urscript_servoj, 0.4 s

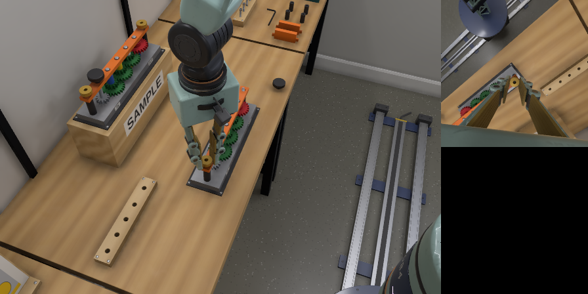R joints 8 34 128 0 18 -141, 616 -88 113, 0 0 -100, 73 68 0, 27. Torso joints 155. Camera 379 448 878, 22 -58 -78, -94 -35 0
servoj([0.1476, 0.6000, 2.2263, -0.0066, 0.3145, -2.4659])
rq_move(216)
set_torso([0.155])

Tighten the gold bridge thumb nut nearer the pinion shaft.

servoj([0.1501, 0.6007, 2.2243, 0.0086, 0.3187, -1.8111])
rq_move(254)
